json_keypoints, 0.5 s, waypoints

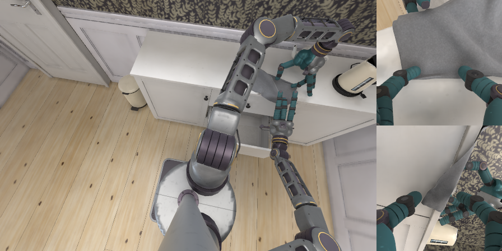R 485 679 831, 8 100 1, -33 2 95, 78, tips 0 -55 232, 37 164 206, 0 52 234, -37 164 206. L 485 836 895, -12 -6 -99, -95 30 10, 85, tips 0 58 232, 37 -161 210, 0 -55 235, -37 -164 206. Camera -36 63 1733, -8 36 -93, 98 19 0
{"right": {"points": [475.8, 559.2, 830.2, 500.9, 678.1, 785.0, 468.8, 679.6, 877.8], "thumb": [0.0, -54.7, 231.8], "index": [36.8, 163.9, 206.4], "middle": [0.0, 51.8, 234.2], "ring": [-36.8, 164.1, 206.5]}, "left": {"points": [499.0, 842.9, 1013.6, 434.7, 851.7, 899.7, 534.7, 820.5, 889.5], "thumb": [0.0, 58.2, 232.0], "index": [36.8, -160.6, 209.9], "middle": [0.0, -55.3, 234.7], "ring": [-36.8, -164.2, 206.4]}}

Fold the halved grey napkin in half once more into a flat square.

{"right": {"points": [472.4, 569.3, 834.3, 497.6, 688.1, 789.0, 465.3, 689.7, 881.8], "thumb": [0.0, -55.2, 231.3], "index": [36.9, 164.0, 206.3], "middle": [0.0, 52.5, 233.8], "ring": [-36.9, 163.9, 206.8]}, "left": {"points": [499.2, 842.8, 1012.0, 433.6, 852.0, 898.7, 534.6, 820.4, 887.6], "thumb": [0.0, 58.3, 232.1], "index": [36.9, -165.1, 205.7], "middle": [0.0, -56.1, 234.5], "ring": [-36.9, -163.8, 206.9]}}
